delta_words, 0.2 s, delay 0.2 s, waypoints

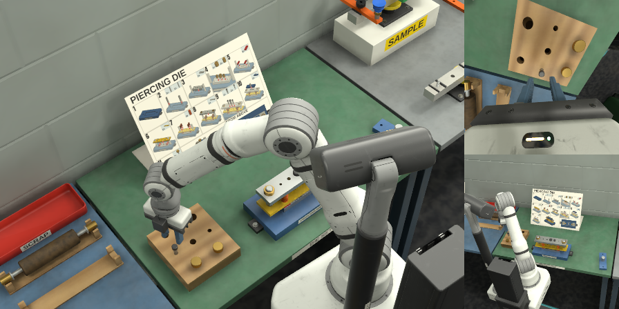R -218 1433 951, 0 100 0, 87 0 -49, 33. Base. Camera 1556, -4 76 65, 100 5 0

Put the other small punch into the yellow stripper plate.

R down 44 tipaway 0 B499500500
